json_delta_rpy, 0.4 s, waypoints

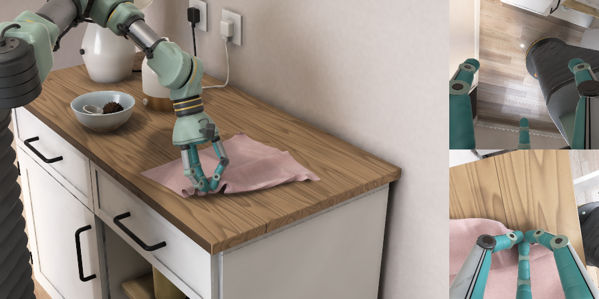R 244 -518 23, -28 -27 -92, -10 96 -25, 3, tips 0 -10 145, 8 4 144, -7 4 144. L 331 148 298, 0 0 -100, 0 -100 0, 142, tips 0 82 147, 71 -41 147, -71 -41 147. Camera -1073 -762 757, 89 14 -44, 15 -99 0

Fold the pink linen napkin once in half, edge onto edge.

{"right": {"position": {"x": 3.7, "y": 2.6, "z": 2.0}, "rotation": {"roll": 1.6, "pitch": -0.3, "yaw": -0.5}, "grip": 0.00, "thumb": {"thumb_x": 0.0, "thumb_y": 2.8, "thumb_z": -1.3}, "index": {"index_x": -3.0, "index_y": -0.6, "index_z": -1.7}, "middle": {"middle_x": 3.6, "middle_y": -1.6, "middle_z": -1.7}}, "left": {"position": {"x": 0.2, "y": -0.1, "z": 0.3}, "rotation": {"roll": 0.0, "pitch": -0.1, "yaw": 0.0}}}
